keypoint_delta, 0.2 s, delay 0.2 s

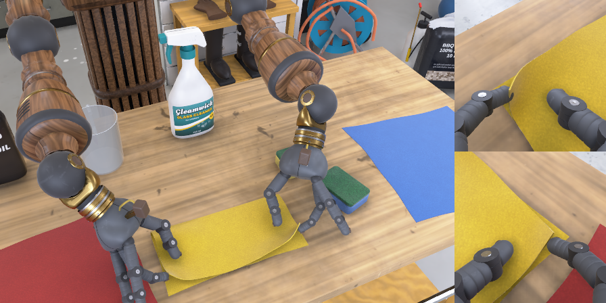R -105 676 426, 68 68 -27, -33 -4 -94, 30, tips 0 -25 145, 23 103 129, 0 23 147, -23 98 133. L 122 673 515, -24 63 -74, -94 3 33, 30, tips 0 25 145, 23 -101 131, 0 -23 147, -23 -102 129. Camera 706, 0 69 72, 100 0 0

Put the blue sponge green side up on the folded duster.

R466468493508502521491500476t500488500i500500500m500512500r500505495 L529468517478501508525500493t500513500i500498498m500488500r500500500
